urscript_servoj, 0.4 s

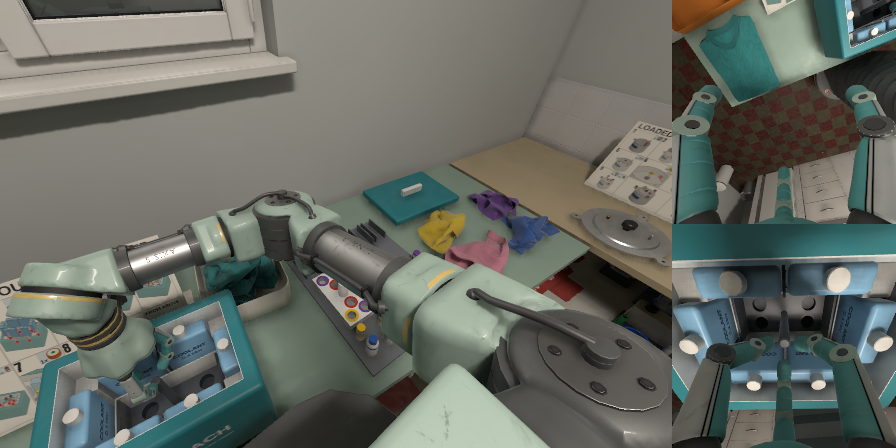R joints 77 2 -86 90 -140 115 -2, 446 79 208, -1 0 -100, -63 -77 0, 27, tips 0 -22 147, 19 11 147, -19 11 147. L joints -14 133 16 85 -85 111 -119, 412 466 541, 0 0 -100, 0 -100 0, 142, tips 0 82 147, 71 -41 147, -71 -41 147. Torso joints 487. Base. Head -38 41. Camera 92 -49 731, 59 -47 -66, -62 -79 0
servoj([1.3503, 0.0362, -1.4933, 1.5672, -2.4504, 2.0017, -0.0328]) # right
rq_move(206) # right
set_thumb([0.000, -0.022, 0.147]) # right
set_index([0.019, 0.011, 0.147]) # right
set_middle([-0.019, 0.011, 0.147]) # right
servoj([-0.2388, 2.3197, 0.2865, 1.4917, -1.4815, 1.9458, -2.0699]) # left
rq_move(0) # left
set_thumb([0.000, 0.082, 0.147]) # left
set_index([0.071, -0.041, 0.147]) # left
set_middle([-0.071, -0.041, 0.147]) # left
set_torso([0.487])
set_base([0.000, 0.000, 0.0000])
set_head([-0.6650, 0.7199])

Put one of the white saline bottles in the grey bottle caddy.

servoj([1.4429, 0.1085, -1.4800, 1.6913, -2.3666, 2.0397, -0.1321]) # right
rq_move(198) # right
set_thumb([0.000, -0.024, 0.147]) # right
set_index([0.021, 0.012, 0.147]) # right
set_middle([-0.021, 0.012, 0.147]) # right
servoj([-0.2385, 2.3203, 0.2871, 1.4928, -1.4812, 1.9457, -2.0684]) # left
set_base([0.000, 0.000, -0.0001])
set_head([-0.6621, 0.7196])
